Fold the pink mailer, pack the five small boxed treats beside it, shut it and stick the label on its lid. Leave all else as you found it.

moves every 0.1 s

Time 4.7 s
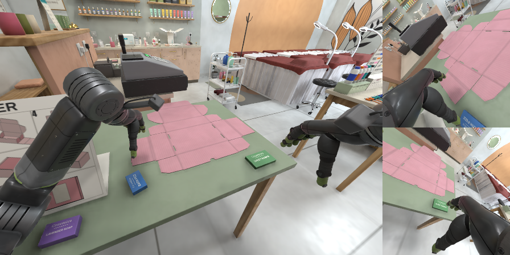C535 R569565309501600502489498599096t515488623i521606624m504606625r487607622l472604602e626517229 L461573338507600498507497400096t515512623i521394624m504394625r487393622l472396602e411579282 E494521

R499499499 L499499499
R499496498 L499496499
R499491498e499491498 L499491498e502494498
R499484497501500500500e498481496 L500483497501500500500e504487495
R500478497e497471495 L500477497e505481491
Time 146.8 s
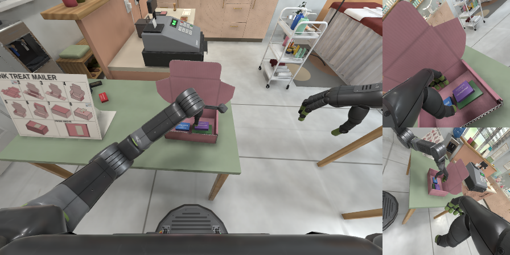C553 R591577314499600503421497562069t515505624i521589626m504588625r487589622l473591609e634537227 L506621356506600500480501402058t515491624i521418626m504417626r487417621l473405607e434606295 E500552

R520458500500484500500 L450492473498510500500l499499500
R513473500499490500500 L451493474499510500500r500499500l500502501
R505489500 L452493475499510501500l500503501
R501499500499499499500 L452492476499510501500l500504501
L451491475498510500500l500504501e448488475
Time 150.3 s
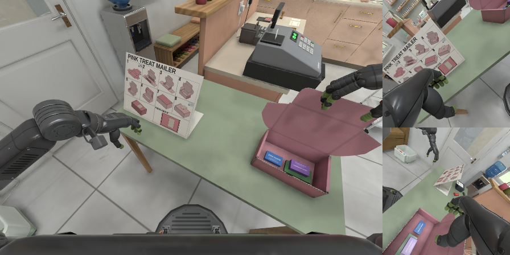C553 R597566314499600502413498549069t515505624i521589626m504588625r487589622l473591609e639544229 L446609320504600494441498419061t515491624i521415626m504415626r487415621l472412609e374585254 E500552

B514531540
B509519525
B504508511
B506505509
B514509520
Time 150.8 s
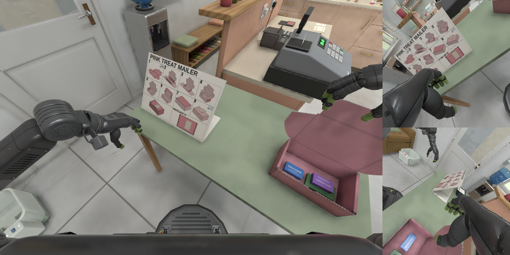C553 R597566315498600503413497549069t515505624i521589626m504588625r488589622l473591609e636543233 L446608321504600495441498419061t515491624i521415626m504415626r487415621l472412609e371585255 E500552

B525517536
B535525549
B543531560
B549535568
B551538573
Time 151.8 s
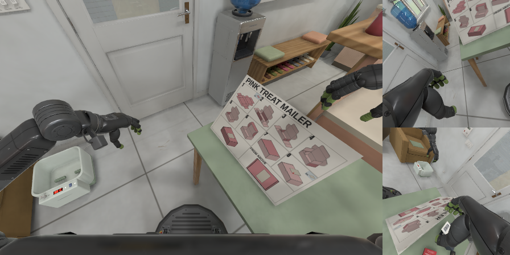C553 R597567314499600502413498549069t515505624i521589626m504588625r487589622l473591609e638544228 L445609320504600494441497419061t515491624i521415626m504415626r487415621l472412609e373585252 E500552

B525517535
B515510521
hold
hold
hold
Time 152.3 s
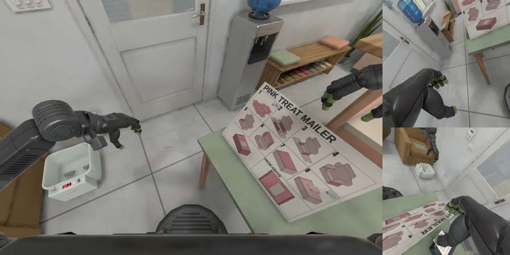C553 R597566314499600502413498549069t515505624i521589626m504588625r488589622l473591609e636543233 L445609320504600494441498419061t515491624i521415626m504415626r487415621l472412609e371585253 E500552

hold
hold
hold
hold
hold
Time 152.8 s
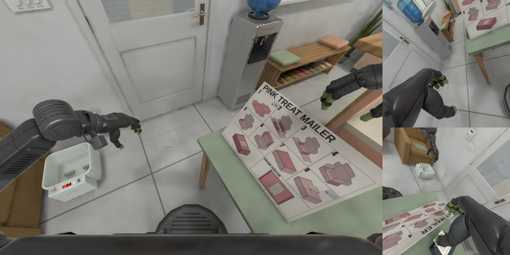C553 R597566315499600502413498549069t515505624i521589626m504588625r487589622l473591609e637544233 L445609320504600494441498419061t515491624i521415626m504415626r487415621l472412609e371585253 E500552

hold
E495499
E476497
E445494
E409490
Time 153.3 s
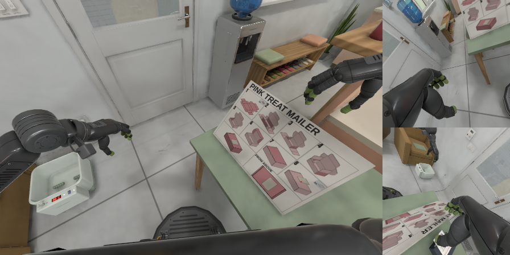C552 R586567326498600502407498538069t515505624i521589626m504588625r488589622l473591609e635544250 L435609313505600495451498413061t515491624i521415626m504415626r487415621l472412609e369585237 E493551

E380487
E364486
E363486
E377487
E405490
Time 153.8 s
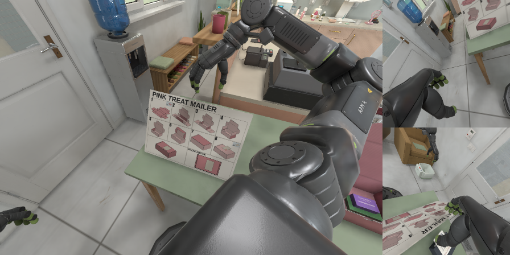C547 R507568358497600501404498471069t515505624i521589626m504588625r488589622l473591609e592545330 L397611253507600499517498401061t515491624i521415626m504415626r487415621l472412609e394587153 E454547

E442494
hold
hold
hold
hold
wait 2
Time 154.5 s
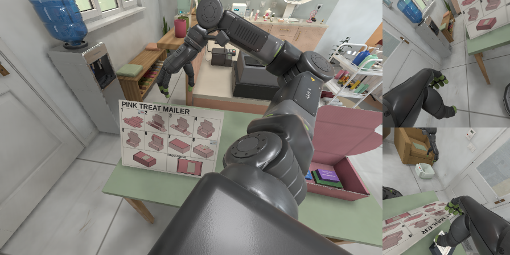C546 R488569358497600500409498458069t515505624i521589626m504588625r488589622l473591609e577546343 L395611238507600500531498405061t515491624i521415626m504415626r487415621l472412609e406587138 E446546

R492501520
R486505539
R488518547499500500500
R496529541500499500500
R507538530
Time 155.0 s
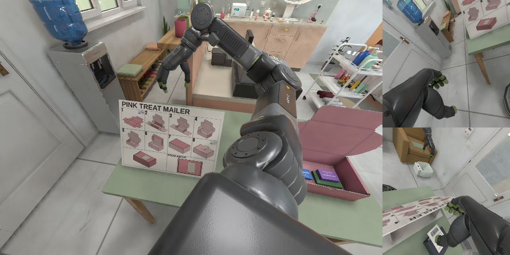C547 R485575373497600499410497457068t515505624i521589626m504588625r487589622l473591609e567558349 L395611238507600500531497405061t515491624i521415626m504415626r487415621l472412609e407587138 E446546

R514542520501500501500
R518543515500500501500
R518544516
R517545518
R517547518
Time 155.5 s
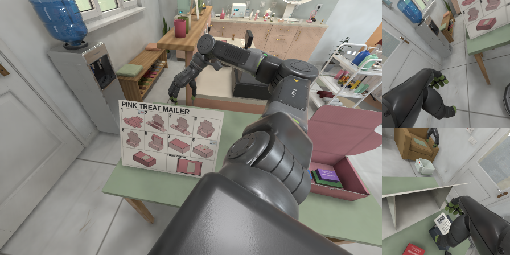C546 R492598384496600499410496457068t515505624i521589626m504588625r487589622l473591609e573551346 L395611238507600500531498405061t515491624i521415626m504415626r487415621l472412609e406587138 E446546

R518548517500499501500
R518547515
R517546514
R517545514
R517545515
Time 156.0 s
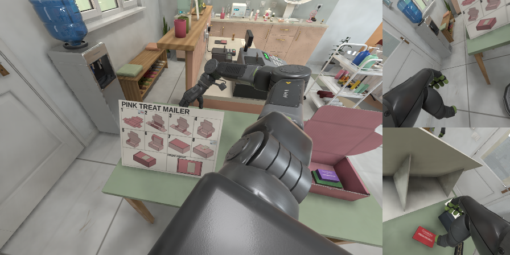C546 R502622392495600498410494456068t515505624i521589626m504588625r487589622l473591609e571556346 L395611238507600500531498405061t515491624i521415626m504415626r487415621l472412609e406587138 E446546

R516542515
R509527509
R503510503
R499499500501499500500
R499498499
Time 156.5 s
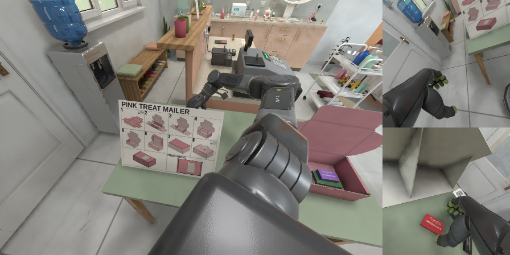C546 R506634396495600499411495455068t515505624i521589626m504588625r488589622l473591609e569562347 L395611238507600500531498405061t515491624i521415626m504415626r487415621l472412609e406587138 E446546

hold
hold
R498515497500501500500
R497530495
R498536495
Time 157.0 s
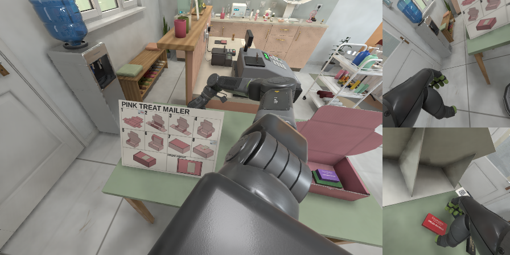C546 R506638395494600499411494456068t515505624i521589626m504588625r488589622l473591609e568565347 L395611238507600500531498405061t515491624i521415626m504415626r487415621l472412609e406587138 E446546

R499528498
R500520499
R499512500
R499505500
R499501500
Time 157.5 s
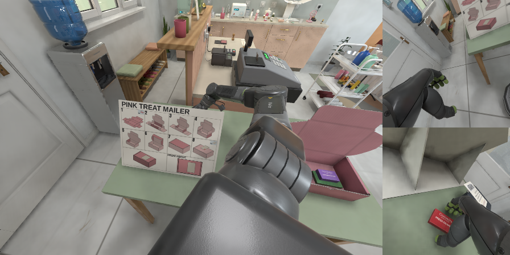C546 R506650394494600499410494456068t515505624i521589626m504588625r488589622l473591609e566571347 L395611238507600500531498405061t515491624i521415626m504415626r487415621l472412609e406587138 E446546

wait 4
Rt500503500i500498500m500497500r500498500l500497501
Rt500505500i500496500m500495500r500495500l500495501
Rt500505500i500496500m500495500
Rt500505500i500496500m500495500r500495500l500497500
Rt500505500i500496500m500495500r500495500l500497500
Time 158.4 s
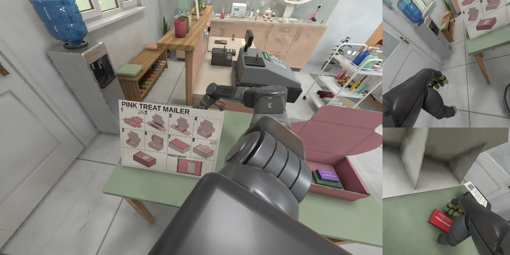C546 R506650395494600499411494456058t515510624i521584626m504583625r488584622l473586610e566571347 L395611238507600500531498405061t515491624i521415626m504415626r487415621l472412609e406587138 E446546

Rt500504500i500496500m500495500r500495500l500497500
Rt500504500i500495500m500495500r500495500l500497500
Rt500504500i500495500m500495500r500495500l500497500
Rt500504500i500495500m500495500r500495500l500497500
Rt500504500i500495500m500495500r500495500l500497500
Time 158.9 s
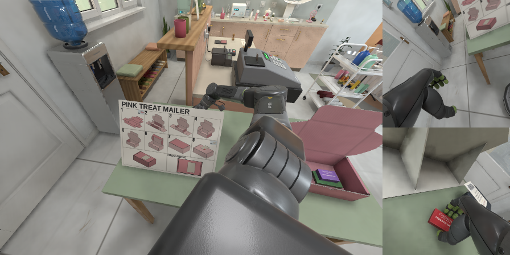C546 R506650395494600499411494456044t515516624i521577626m504575625r488576622l473581610e566571347 L395611238507600500531498405061t515491624i521415626m504415626r487415621l472412609e406587138 E446546

Rt500504500i500495500m500495500r500495500l500497500
Rt500504500i500494500m500495500r500494500l500497500
Rt500499500i500494500m500499500r500494500l500497500
Ri500494500r500494500l500497500
Rt500504499i500499499m500498499r500499500l500494500
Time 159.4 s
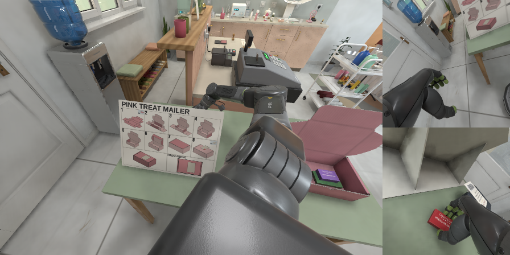C546 R506650395494600499411494456039t516516624i521569626m504571626r487568622l473576610e566571347 L395611238507600500531498405061t515491624i521415626m504415626r487415621l472412609e406587138 E446546

Rt500510499i500498499m500497499r500499499l500491500
Rt500515498i500497499m500496499r500498499
Ri500495499r500498499
R499498499i500494499m500496499r500499500
R499493499l500499500
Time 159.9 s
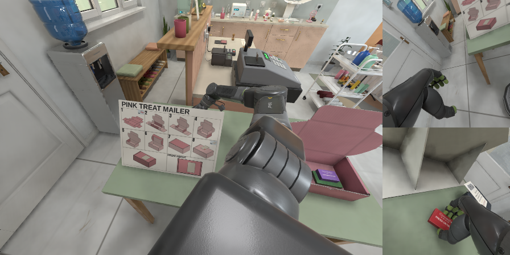C546 R506650395494600499411494456036t516519624i521570625m504570625r487569622l473567610e566571347 L395611238507600500531498405061t515491624i521415626m504415626r487415621l472412609e406587138 E446546

R499486499
R500474500r500498499
R500467500
R499475499
R499490499
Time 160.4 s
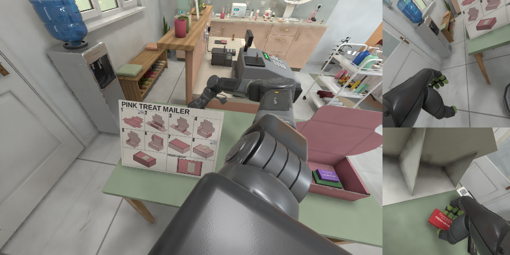C546 R506639395494600499410495456035t516519624i521570625m504570625r487569621l473566610e569564347 L395611238507600500531498405061t515491624i521415626m504415626r487415621l472412609e406587138 E446546

hold
hold
hold
hold
R498476495500506500500
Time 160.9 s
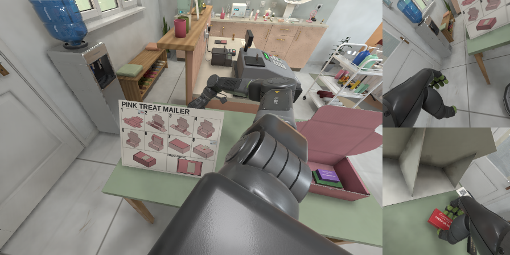C546 R506639394494600499410494456035t516519624i521570625m504570625r487569621l473566610e569564347 L395611238507600500531497405061t515491624i521415626m504415626r487415621l472412609e406587138 E446546

R496454491500511499500
R496441487500515499500e519440489
R496444484499515500500
R497445486500515500500
R497445488500514499500t498512498r501499500
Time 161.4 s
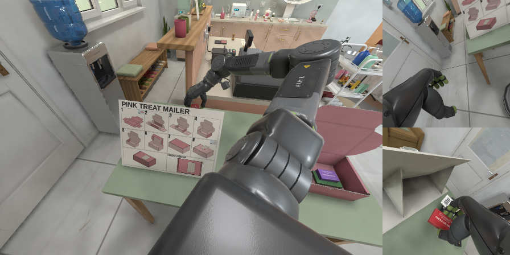C546 R505611389496600501402496480035t516519624i521570625m504570625r487569621l473566610e577538341 L395611238507600500531498405061t515491624i521415626m504415626r487415621l472412609e406587138 E446546

R495445488499514500500e512463479
R494445487499514500500e513472478
R495446489500515500500e512477478
R496446490500515499500
R499446488500515499500e509473475
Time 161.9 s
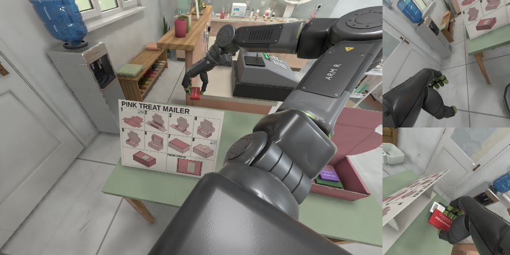C546 R504583383497600502400496506035t515519624i521570625m504570625r488570622l473566610e582522330 L395611238507600500531498405061t515491624i521415626m504415626r487415621l472412609e406587138 E446546

R504449483499516499500e511473470
R516460476500517500500e517475459
R528471469500518500500e524484449
R537485465500516499500t501512498e531501446
R542495465499515499500e534516447
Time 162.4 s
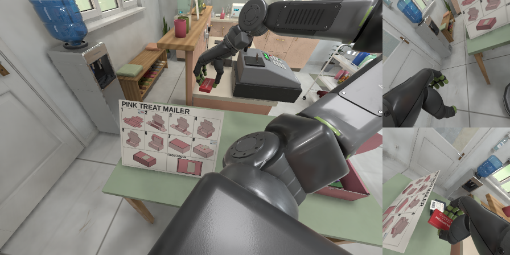C546 R517568369498600503406497535035t515519624i521570625m504570625r488570622l473566610e593513308 L395611238507600500531498405061t515491624i521415626m504415626r487415621l472412609e406587138 E446546

R543499467499515499500e533525447
R540499471499514499500e527528451
R525499482499508499500e515520470
R509499493e506509489
hold
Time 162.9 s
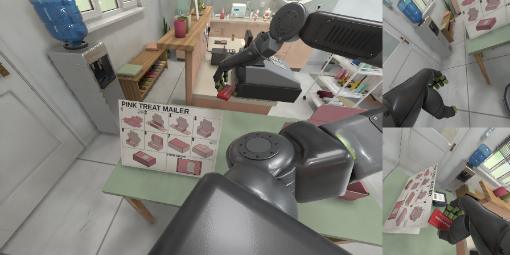C546 R531568359498600502413497549035t515519624i521570625m504570625r488570622l473566610e603523290 L394611238507600500531498405061t515491624i521415626m504415626r487415621l472412609e405587139 E446546

hold
hold
hold
hold
R500498501
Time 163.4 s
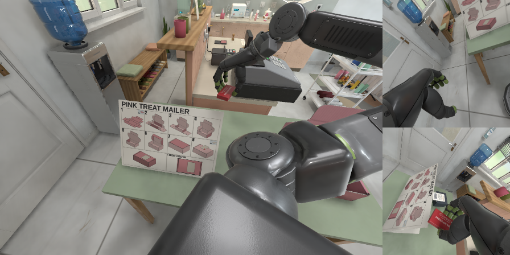C546 R531568359499600502413498549035t515519624i521570625m504570625r488570622l473566610e603523290 L395611238507600500531498405061t515491624i521415626m504415626r487415621l472412609e406587139 E446546

hold
hold
hold
B498500496
B494500486
B487499470
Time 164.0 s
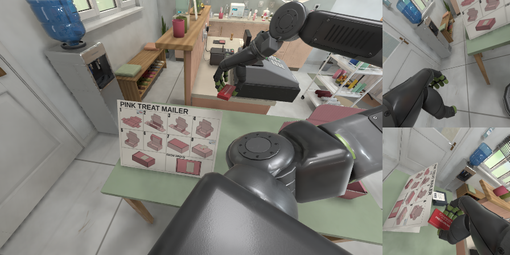C546 R532568359499600502413498549035t515519624i521570625m504570625r488570622l473566610e604523289 L395611238507600500531497405061t515491624i521415626m504415626r487415621l472412609e406587138 E446546

B480499455
B474499442
B470500433
B468500429
B468500428
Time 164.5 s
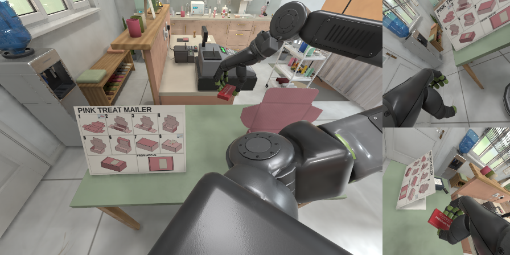C546 R531568359499600502413498549035t515519624i521570625m504570625r488570622l473566610e603523289 L395611238507600500531498405061t515491624i521415626m504415626r487415621l472412609e406587138 E446546

B470500431
B473500436
B478500448
B483499462
B490499477
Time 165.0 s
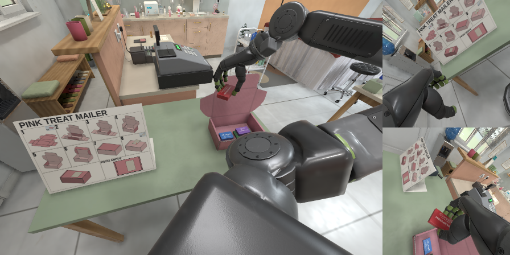C546 R531567360499600502413498549035t515519624i521570625m504570625r488570622l473566610e602523291 L394611238507600500531498405061t515491624i521415626m504415626r487415621l472412609e405587139 E446546

hold
hold
hold
hold
hold
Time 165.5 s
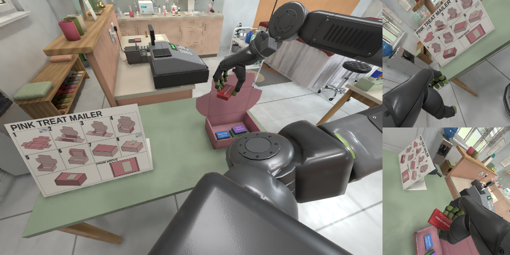C546 R531568360499600502413498549035t515519624i521570625m504570625r488570622l473566610e604523290 L395611238507600500531497405061t515491624i521415626m504415626r487415621l472412609e406587138 E446546

hold
hold
hold
R502519507500507500500e505513501
R507538514500515500500e506517501
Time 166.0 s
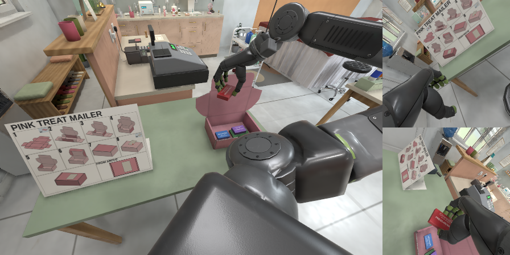C546 R532570360499600502414498552035t515519624i521570625m504570625r488570622l473566610e604525290 L395611238507600500531498405061t515491624i521415626m504415626r487415621l472412609e406587139 E446546

R509548516501519501500
R509547516501519500500
R507548515501520500500
R506549514501520500500
R506549513501519500500e491489520
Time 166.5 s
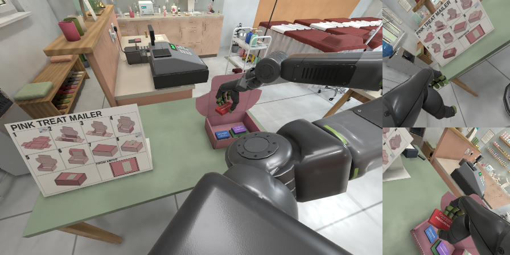C546 R537595368499600503437497577035t515519624i521570625m504570625r488570622l473566610e602522293 L395611238507600500531498405061t515491624i521415626m504415626r487415621l472412609e406587139 E446546

R506549512501518500500e498509522
R507549512501519501500e506530521
R508547514502519501500e509543518
R510539519502519500500
R512532522501518500500
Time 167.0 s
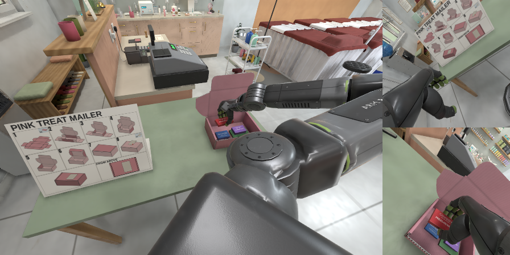C546 R542619374499600505465495593035t515519624i521570625m504570625r488570622l473566610e603535304 L395611238507600500531498405061t515491624i521415626m504415626r487415621l472412609e406587138 E446546

R510534517501513499500
R505541509501506499500
R501545502
R499544499500501500500
R498534499
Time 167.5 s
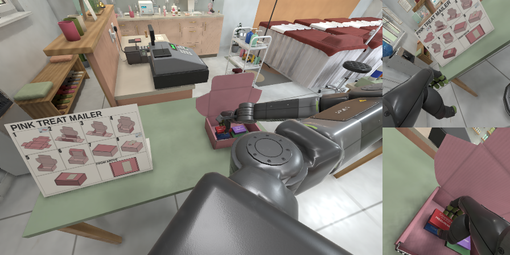C546 R546639379500600505476495597035t515519624i521570625m504570625r488570622l473566610e602548312 L395611238507600500531498405061t515491624i521415626m504415626r487415621l472412609e406587138 E446546

R498521499
R499510499
hold
hold
Rt501509498i500496499r499499500
Rt500503500i500499500m500499500r500499500 L499500500
